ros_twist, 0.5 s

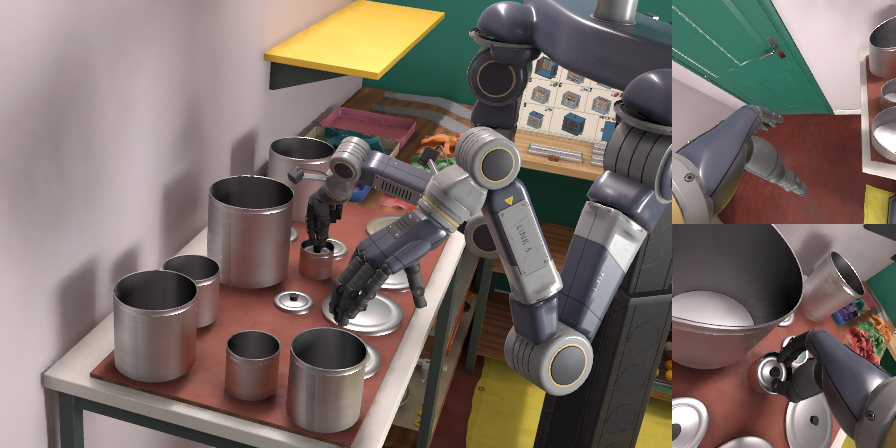R 298 -465 95, 1 9 -100, -3 -100 -9, 26, tips 15 27 125, 24 67 125, 6 69 125, -10 42 61, -22 39 55. L 459 202 338, 0 0 -100, -100 0 0, 96, tips 15 12 123, 21 -106 124, 4 -106 125, -13 -107 122, -28 -104 102. Base. Camera 896 1106 910, -34 -84 -42, -94 33 9

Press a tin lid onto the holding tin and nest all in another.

right_twist: {linear: {x: 0.002, y: 0.002, z: 0.013}, angular: {x: 0.00, y: 0.00, z: 0.00}}
right_gripper: {position: 0.026}
right_thumb: {thumb_x: 0.000, thumb_y: 0.000, thumb_z: 0.000}
right_index: {index_x: 0.000, index_y: 0.000, index_z: 0.000}
right_middle: {middle_x: 0.000, middle_y: 0.000, middle_z: 0.000}
right_ring: {ring_x: 0.000, ring_y: 0.002, ring_z: 0.008}
right_little: {little_x: 0.001, little_y: 0.000, little_z: 0.007}
left_twist: {linear: {x: 0.000, y: 0.000, z: 0.000}, angular: {x: 0.00, y: 0.00, z: 0.00}}
left_gripper: {position: 0.096}
left_thumb: {thumb_x: 0.000, thumb_y: 0.000, thumb_z: 0.000}
left_index: {index_x: 0.000, index_y: 0.000, index_z: 0.000}
left_middle: {middle_x: 0.000, middle_y: 0.000, middle_z: 0.000}
left_ring: {ring_x: 0.000, ring_y: 0.000, ring_z: 0.000}
left_little: {little_x: 0.000, little_y: 0.000, little_z: 0.000}
cmd_vel: {linear: {x: 0.000, y: 0.000}, angular: {z: 0.000}}
